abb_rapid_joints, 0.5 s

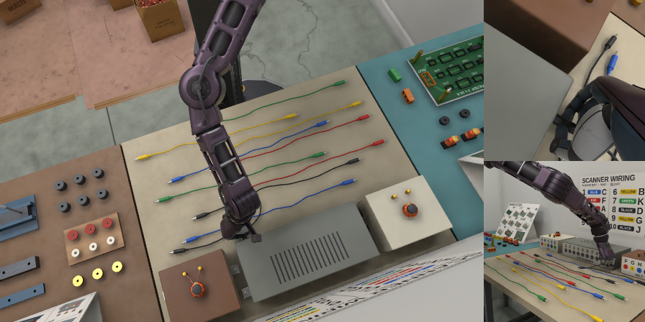R joints -50 46 42 59 58 -58 113, 18 -653 27, 45 -1 -89, -85 -30 -43, 1, tips 15 29 90, 15 47 92, 5 38 52, -9 36 47, -19 35 43. Torso joints 789. Base. Camera 64 -792 965, -7 35 -93, 100 6 -5
MoveAbsJ [-50.2,45.6,41.7,59.0,58.2,-58.1,113.4], vmax, fine, tool0;
g_MoveTo 1.2;
Set_thumb [14.6,28.9,89.9];
Set_index [15.4,47.4,91.6];
Set_middle [5.2,38.1,52.4];
Set_ring [-8.7,35.7,46.8];
Set_little [-18.7,34.8,42.5];
Set_torso [789.1];
Set_base [0.0,0.0,0.0];

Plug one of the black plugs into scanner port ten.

MoveAbsJ [-48.5,46.7,41.0,56.2,58.7,-57.9,111.8], vmax, fine, tool0;
g_MoveTo 0.0;
Set_thumb [16.9,41.0,83.9];
Set_index [17.9,35.6,84.3];
Set_middle [5.2,38.2,52.4];
Set_ring [-8.8,36.0,47.1];
Set_little [-18.5,34.8,42.4];
